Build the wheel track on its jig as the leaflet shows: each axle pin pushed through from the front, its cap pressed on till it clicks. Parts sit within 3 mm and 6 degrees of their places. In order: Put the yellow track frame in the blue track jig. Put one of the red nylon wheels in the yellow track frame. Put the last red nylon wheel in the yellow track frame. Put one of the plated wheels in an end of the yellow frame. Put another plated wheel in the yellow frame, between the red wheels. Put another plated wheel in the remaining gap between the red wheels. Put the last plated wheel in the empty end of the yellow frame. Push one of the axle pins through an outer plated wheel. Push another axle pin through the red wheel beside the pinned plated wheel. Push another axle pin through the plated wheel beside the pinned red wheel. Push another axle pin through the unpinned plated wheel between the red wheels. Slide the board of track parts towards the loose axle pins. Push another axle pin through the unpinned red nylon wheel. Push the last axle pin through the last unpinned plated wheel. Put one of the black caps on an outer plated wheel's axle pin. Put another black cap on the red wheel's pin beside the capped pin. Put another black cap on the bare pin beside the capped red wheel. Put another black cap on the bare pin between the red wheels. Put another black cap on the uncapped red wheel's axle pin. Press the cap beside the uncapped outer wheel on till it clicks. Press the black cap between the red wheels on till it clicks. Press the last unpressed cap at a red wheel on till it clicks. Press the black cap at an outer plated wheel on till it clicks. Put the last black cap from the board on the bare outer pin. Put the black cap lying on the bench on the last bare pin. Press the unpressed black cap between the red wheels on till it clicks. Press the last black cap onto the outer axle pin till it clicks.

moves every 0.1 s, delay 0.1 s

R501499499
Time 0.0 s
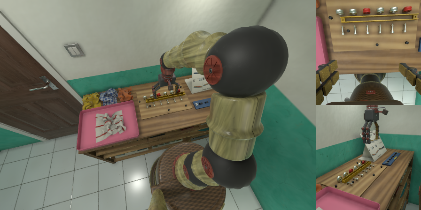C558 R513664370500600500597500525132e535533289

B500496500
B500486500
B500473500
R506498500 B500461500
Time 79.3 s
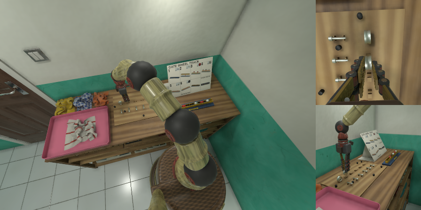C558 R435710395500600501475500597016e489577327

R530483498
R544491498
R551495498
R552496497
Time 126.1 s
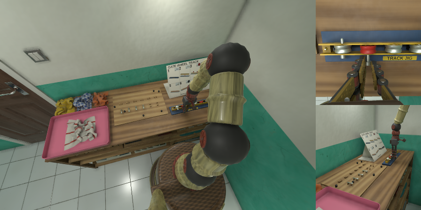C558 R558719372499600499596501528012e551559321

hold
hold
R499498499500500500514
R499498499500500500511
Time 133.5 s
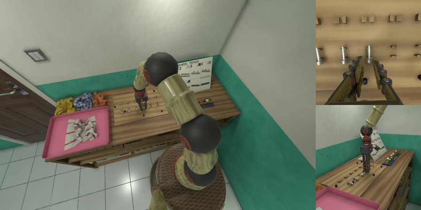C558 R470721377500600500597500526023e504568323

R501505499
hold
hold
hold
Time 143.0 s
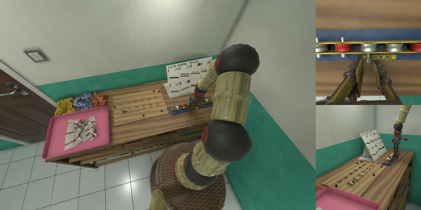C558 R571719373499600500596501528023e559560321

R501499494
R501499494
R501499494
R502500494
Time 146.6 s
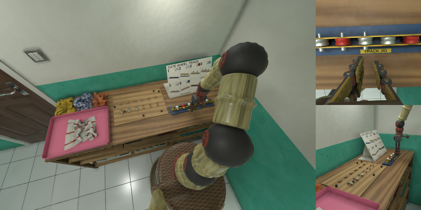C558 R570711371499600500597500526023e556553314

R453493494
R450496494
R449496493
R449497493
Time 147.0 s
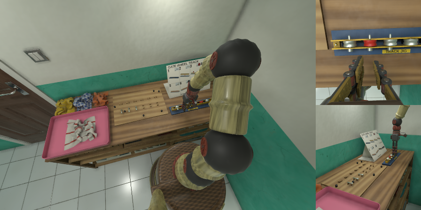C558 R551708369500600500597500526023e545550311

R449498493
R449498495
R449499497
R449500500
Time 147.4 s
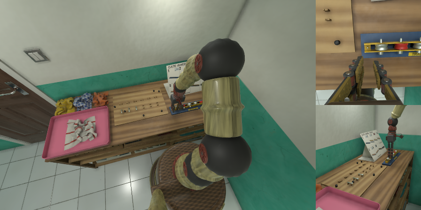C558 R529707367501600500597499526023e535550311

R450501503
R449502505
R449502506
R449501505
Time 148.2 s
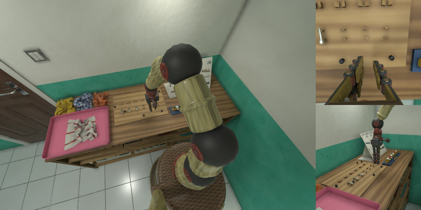C558 R485709371501600500597500526023e513557315

R451501504
R453501503
R457502504
R467507503
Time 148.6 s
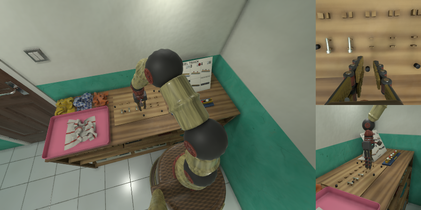C558 R464710373500600500597500526023e502562316

R477512502
R488517501
R496518500
R500517499
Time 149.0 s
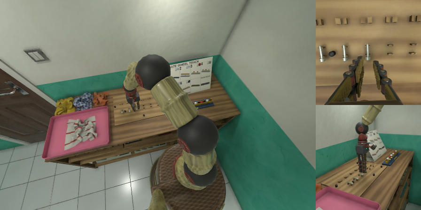C558 R456717374500600499597500526023e497568320

R500513500
R501510499
R501505499
hold
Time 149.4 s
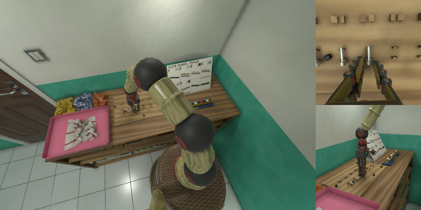C558 R455723374500600500597500526023e495571321

hold
hold
hold
R502499500
hold
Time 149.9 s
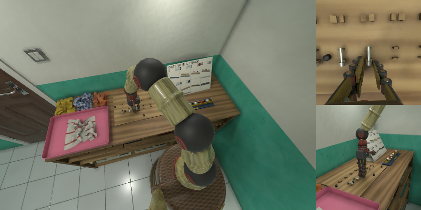C558 R455723374499600500597501526023e495571322

R502498500
R502498499
R502498499
hold
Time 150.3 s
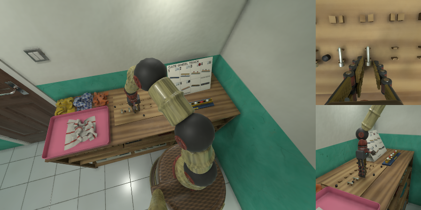C558 R456723374499600500597501526023e496571322

hold
hold
R501498499500501500484
hold
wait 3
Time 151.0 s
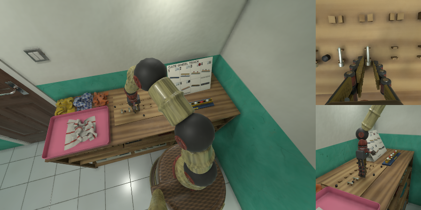C558 R456723374500600500597501525014e496571321

hold
hold
hold
hold
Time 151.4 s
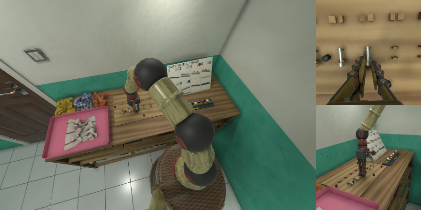C558 R456723374499600500597501525012e496571322

hold
R502496499
R502493499
R501486499
R500478500
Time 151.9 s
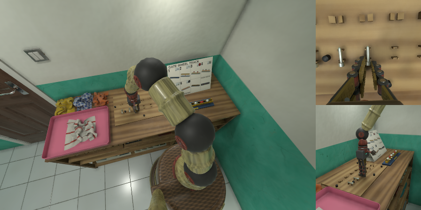C558 R456722373500600499597500525012e496570320

R502473500
R507471498
R518475496
R530483494
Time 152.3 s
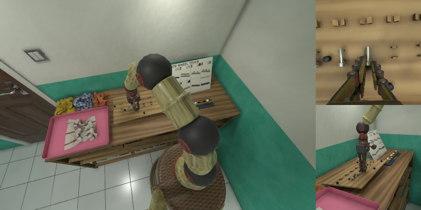C558 R459712373499600500597501525013e501563316

R541491493500499500500
R547495492
R549496491
R549495490
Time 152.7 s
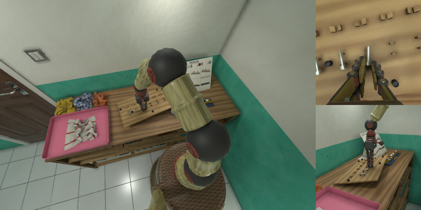C558 R478710369499600500597501526013e511557314

R549495489
R549500488
R549500490500499499500
R550499490
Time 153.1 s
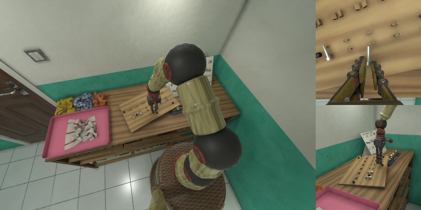C558 R498710366498600500596501526013e521553312

R550498490
R550499489
R550499489
R550500489
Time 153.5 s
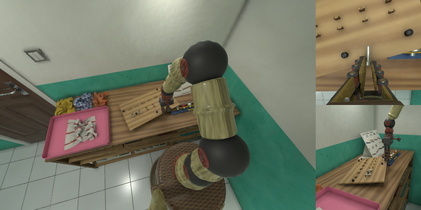C558 R519709362498600500596502527013e532550309

R549500491500499499500
R549500494
R549501500
R549502505
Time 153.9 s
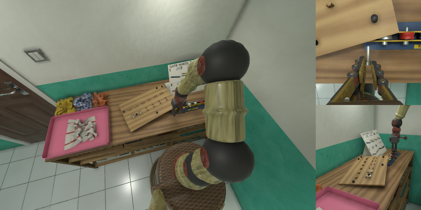C558 R540710360498600501596502528013e542549308

R548504509
R548504511
R547504510
R545503511
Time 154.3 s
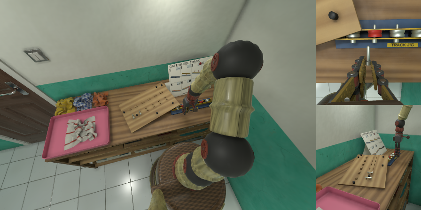C558 R561712364498600500596502528013e553552312

R542503510
R538503509
R533504508
R528505507
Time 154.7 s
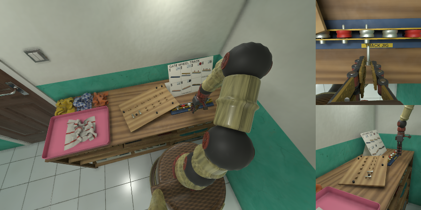C558 R577714368498600500596502528013e561555315

R522507506
R517509505
R512508504
R507506504
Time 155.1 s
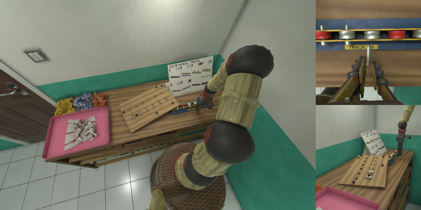C558 R585718371499600500596501528013e566559319

R503503503
R500502502
R499500501
hold
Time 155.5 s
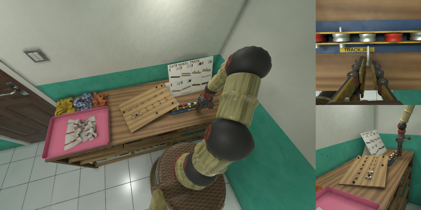C558 R586719372499600500596501528013e567561320

hold
hold
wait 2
R498498498
hold
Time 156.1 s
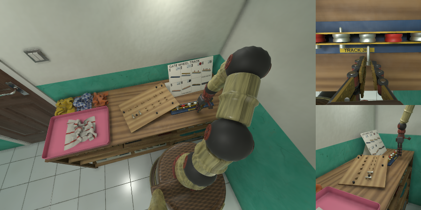C558 R586719372499600500596501528013e567561320

hold
hold
R499498500500499500500
R499498500500498500500
R499498500500498500500
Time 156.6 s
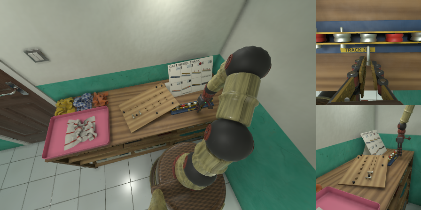C558 R586719372499600500596501529013e566561320

R499498500
R499498501
R499498502
R499499502
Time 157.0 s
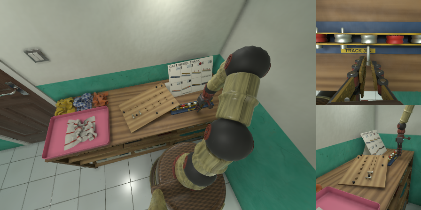C558 R586719373499600500595501530013e566561321

R498499502
R498498502
R498498503
R497499504
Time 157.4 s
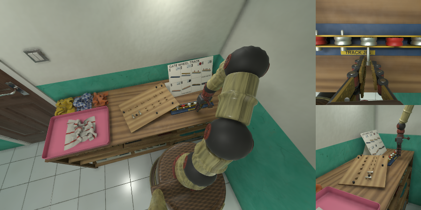C558 R585719375499600500595501530012e566562322

R498499504
R498499503
R498498503
R497498503
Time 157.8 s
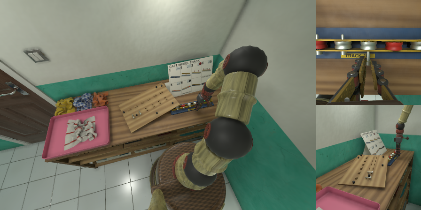C558 R585719377499600500596501530012e566562322

R498498504
R498498503
R498498503
hold
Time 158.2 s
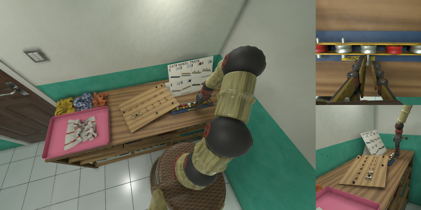C558 R584719378499600500596501530012e565563323

hold
hold
R499499499500499500515
R499499499500499500510
R499498499500500500500
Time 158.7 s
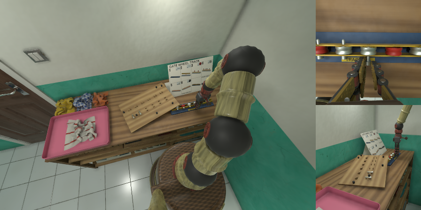C558 R584719379499600500595501530012e565563324

hold
hold
hold
R500498498
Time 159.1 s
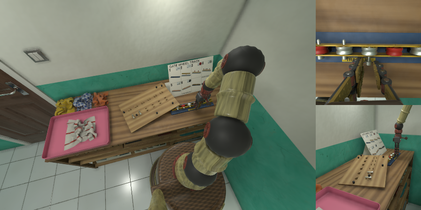C558 R584719379499600500595501530023e565563323

R501498496
R501498494
R501499493
R501499493
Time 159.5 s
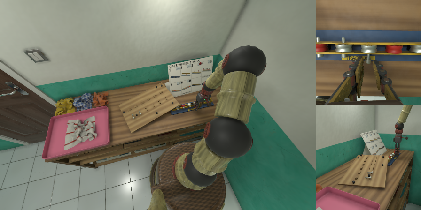C558 R585719377499600500595501530023e566562323

R500499493
R500500493
R501500493
R501500494
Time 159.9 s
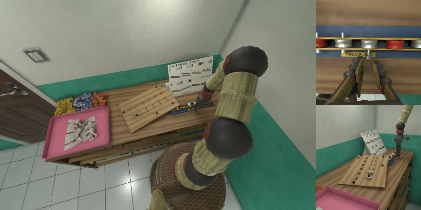C558 R585720375499600500595501530023e566562322

R502500494
R502500494
R503499496
R504499498
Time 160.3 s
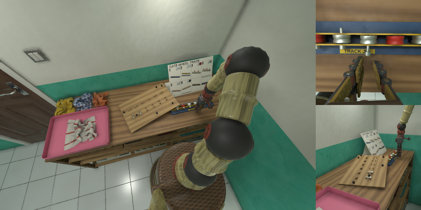C558 R586720373499600500595501530023e567562321

R505499499
R505498500500502500500
R505498501500504500500
R505498501500504500500
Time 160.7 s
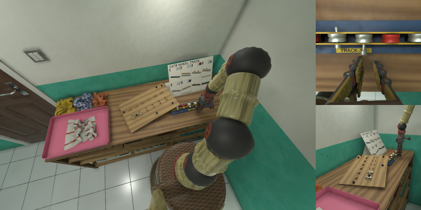C558 R589720373499600500596501527023e568562321

R503498501
R500498502
R498499503
R498499504
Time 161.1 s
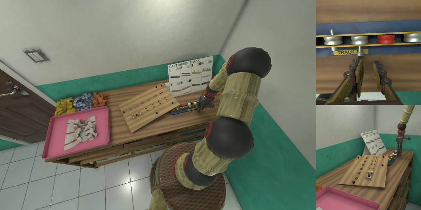C558 R589720375499600499597501525023e569563322

R498498504
R499498503
R499498503
R498498503
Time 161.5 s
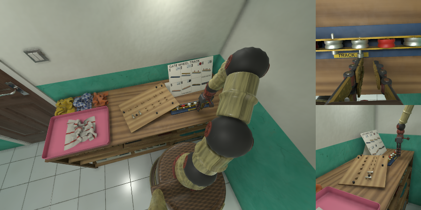C558 R589720376499600499597501526023e568563323

R498498503
R499498502
R499498501
R499498501
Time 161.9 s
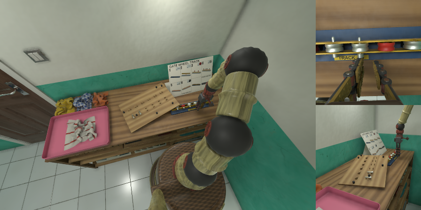C558 R589720378499600499597501526023e568564324

R499499501
R499499501
hold
R498498501
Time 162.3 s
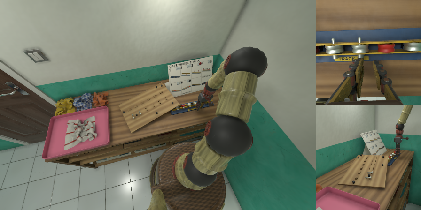C558 R588720379499600499597501526023e568564324

hold
hold
hold
R501496497
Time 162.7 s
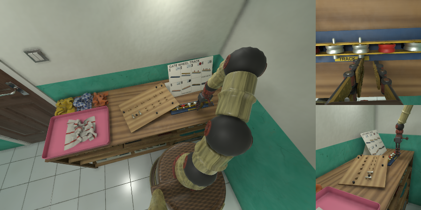C558 R588720379499600499597501526022e568564325

R502492492501501499505
R500485489
R496477490
R493468494
